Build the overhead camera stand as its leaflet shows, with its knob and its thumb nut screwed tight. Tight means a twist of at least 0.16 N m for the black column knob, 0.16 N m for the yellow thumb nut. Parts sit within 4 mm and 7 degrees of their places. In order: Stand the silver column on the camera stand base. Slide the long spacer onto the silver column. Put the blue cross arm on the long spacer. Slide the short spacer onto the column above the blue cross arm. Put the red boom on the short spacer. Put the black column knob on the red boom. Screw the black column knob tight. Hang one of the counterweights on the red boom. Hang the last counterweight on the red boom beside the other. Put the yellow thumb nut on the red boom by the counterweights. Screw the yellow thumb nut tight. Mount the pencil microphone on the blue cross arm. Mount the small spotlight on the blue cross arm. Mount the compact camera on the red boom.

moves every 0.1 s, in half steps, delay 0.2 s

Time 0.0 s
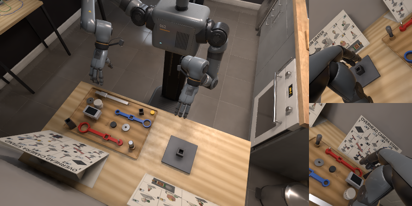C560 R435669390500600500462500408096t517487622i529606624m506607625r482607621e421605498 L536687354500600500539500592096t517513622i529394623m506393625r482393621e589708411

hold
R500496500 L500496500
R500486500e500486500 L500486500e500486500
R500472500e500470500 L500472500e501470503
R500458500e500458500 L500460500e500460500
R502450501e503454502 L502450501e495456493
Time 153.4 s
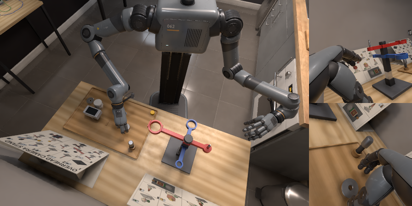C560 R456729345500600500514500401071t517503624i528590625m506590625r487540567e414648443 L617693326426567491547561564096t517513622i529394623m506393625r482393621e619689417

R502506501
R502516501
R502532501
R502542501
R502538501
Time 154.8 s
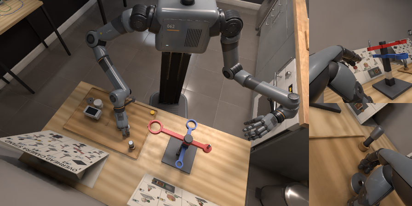C560 R456740345500600500514500401066t517505624i527587625m506588625r487540567e417656443 L617693326426567491547561564096t517513622i529394623m506393625r482393621e619689417

Rt500504500i500495500m500495500
Rt500504500i500495500m500495500
Rt500504500i500495500m500495500
Rt500504500i500495500m500495500
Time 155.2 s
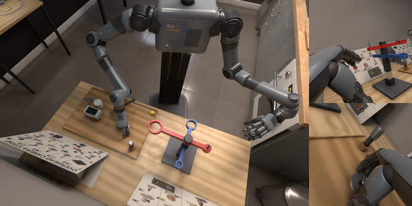C560 R456740345500600500514500401055t517510624i527581625m506582625r487540567e417656443 L617693326426567491547561564096t517513622i529394623m506393625r482393621e619689417

Rt500504500i500495500m500495500
Rt500504500i500495500m500495500
Rt500504500i500495500m500495500
Rt500501500i500499500m500499500
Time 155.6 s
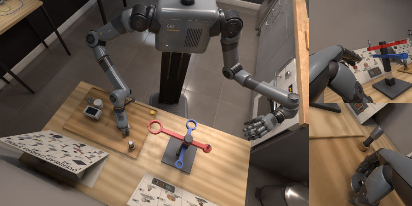C560 R457740345500600500514500401045t517514624i526575625m506576625r487540567e417656443 L617693326426567491547561564096t517513622i529394623m506393625r482393621e619689417

Rt501511498i500495499m500495498r500500498
Rt501523496i499490498m500490497r500500497
Rt502529493i499486497m500487496
Rm500487496r500500497
Rt503529493i499484497m500484496r500500497
R500498500r500500497
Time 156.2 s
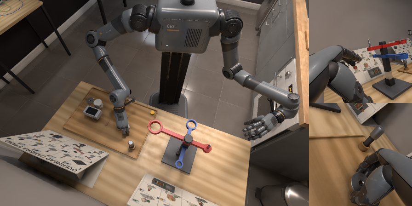C560 R456740345500600500514500401041t517517623i526574625m506575624r487540564e417656443 L617693326426567491547561564096t517513622i529394623m506393625r482393621e619689417

R502496501r500500497
R502492501
R500486500m500485495r500501497
R498472499
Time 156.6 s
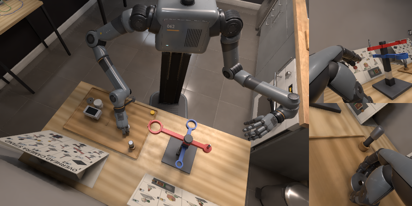C560 R457740345500600500514500401041t517517623i526573625m506575625r487540560e417656443 L617693326426567491547561564096t517513622i529394623m506393625r482393621e619689417

R498462499
R500464500r500501499
R500472500
R500484500
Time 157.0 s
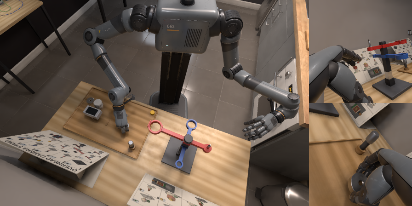C560 R456733345500600500514500401041t517517624i526573625m506575625r487542558e415651444 L617693326426567491547561564096t517513622i529394623m506393625r482393621e619689417

hold
hold
R501490494
R502478485500498500500
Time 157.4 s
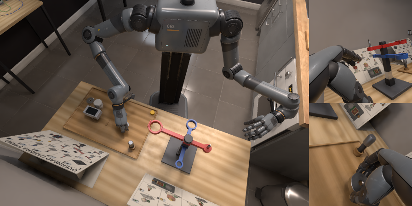C560 R456732345500600500514500401041t517516624i526573625m506575625r487542557e414650443 L617693326426567491547561564096t517513622i529394623m506393625r482393621e619689417

R503456471500496500500
R505436459500496500500
R514420448500496500500
R520414442500496500500
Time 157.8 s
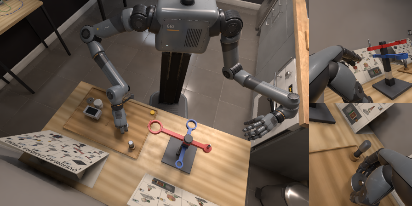C560 R457723339500600500516500401041t517516624i526573625m506575625r487542557e413646439 L617693326426567491547561564096t517513622i529394623m506393625r482393621e619689417

R528414440500494500500
R535418439500494500500
R546422441498496499500
R554426443498496499500
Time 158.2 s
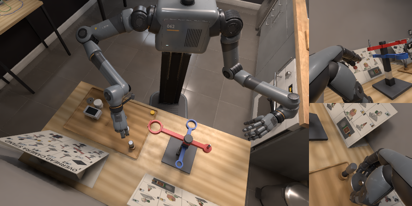C560 R463705326500600500520500402041t517517624i526573625m506575625r487542557e413642427 L617693326426567491547561564096t517513622i529394623m506393625r482393621e619689417

R556426447498494499500
R558426448498494499500
R561430450500494500500
R566434450500496500500
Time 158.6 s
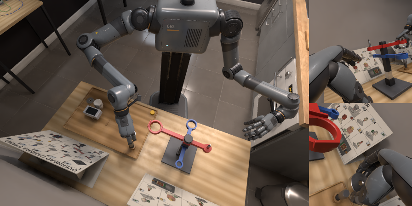C560 R475689314501600499524499403041t517517624i526573625m506575625r487542557e418644413 L617693326426567491547561564096t517513622i529394623m506393625r482393621e619689417

R571438453498496499500
R573442457498494499500e543490430
R580444461498494499500e547486430
R585446464498496499500e553486432
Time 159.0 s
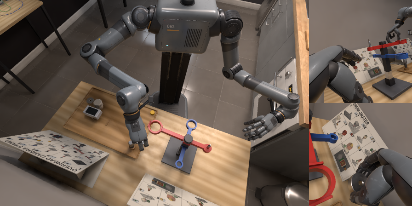C560 R492675303501600500528499404041t517516624i526573625m506575625r487542557e427643397 L617693326426567491547561564096t517513622i529394623m506393625r482393621e619689417

R592450465498496499500
R595454467497494501500
R595458472497494501500
R596460477498496499500
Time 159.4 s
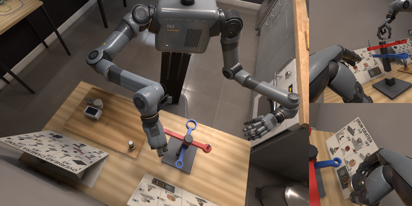C560 R513665295501600499532499405041t517516624i526573625m506575625r487542557e440640383 L617694326426567491547560564096t517513622i529394623m506393625r482393621e619689417

R597466484500496500500
R599472488498494499500
R600476495498494499500
R599484504498494499500e567482472
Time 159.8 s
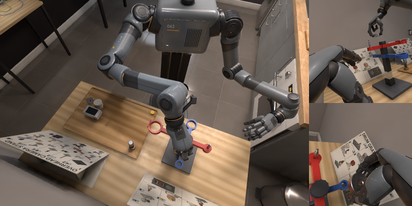C560 R534658292501600499536499407041t517517624i526573625m506575625r487542557e456636373 L617693326426567491547561564096t517513622i529394623m506393625r482393621e619689417

R594492513498496499500e560486479
R590502520498496499500e556496486
R571510520498496499500e542500492
R547516518
